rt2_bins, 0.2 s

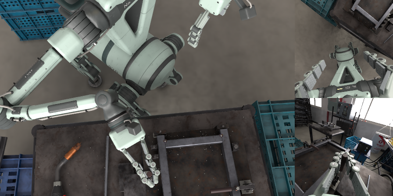R 531 -426 193, 90 -33 -27, -34 -94 3, 11. L 405 -43 328, 0 0 -100, 0 -100 0, 116. Camera 541 -456 919, -21 26 -94, 77 63 0

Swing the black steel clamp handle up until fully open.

0 124 125 128 137 121 128 255 128 128 128 128 128 128 0
